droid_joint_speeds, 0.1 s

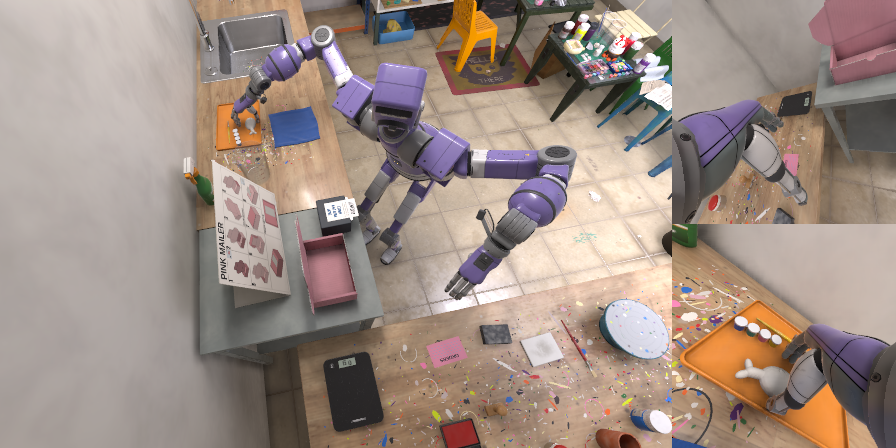R joints 92 123 -77 105 86 -40 27, 306 -633 25, 0 0 -100, 81 -58 0, 67, tips 15 6 124, 21 88 125, 4 88 125, -12 89 122. L joints 89 125 -44 119 113 -60 3, 340 455 168, 0 0 -100, -100 0 0, 96, tips 15 12 123, 21 -106 124, 4 -106 125, -13 -107 122. Torso joints 359. Base. Camera 776 397 1065, -31 -33 -89, -69 73 -3

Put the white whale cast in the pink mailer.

[-0.02, -0.01, -0.09, 0.01, -0.06, 0.10, 0.06, 0.30, 0.000, 0.000, 0.000, 0.000, 0.000, 0.000, 0.000, 0.000, 0.000, 0.000, 0.000, 0.000, 0.00, 0.00, 0.00, 0.00, 0.00, 0.00, 0.00, 0.00, 0.000, 0.000, 0.000, 0.000, 0.000, 0.000, 0.000, 0.000, 0.000, 0.000, 0.000, 0.000, 0.000, 0.000, 0.000, 0.00]
